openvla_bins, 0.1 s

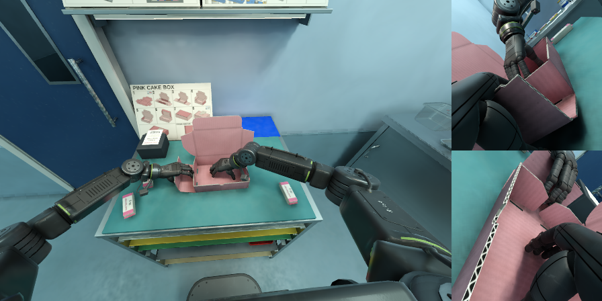R -14 117 677, -2 63 77, -98 -15 9, 81, tips 13 -11 103, 17 82 106, 3 88 106, -10 90 102, -24 88 86. L -174 124 649, 42 52 75, -86 50 13, 55, tips 12 -5 104, 18 -72 105, 4 -73 105, -11 -73 102, -23 -75 91. Base. Head -5 46. Camera 1453, 0 -69 -72

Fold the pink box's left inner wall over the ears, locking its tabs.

128 128 128 128 128 128 218 128 128 128 128 128 128 128 128 128 128 128 128 128 128 128 131 126 127 127 124 132 180 128 128 128 128 127 128 128 128 128 128 128 128 128 129 129 128 128 128 128 128
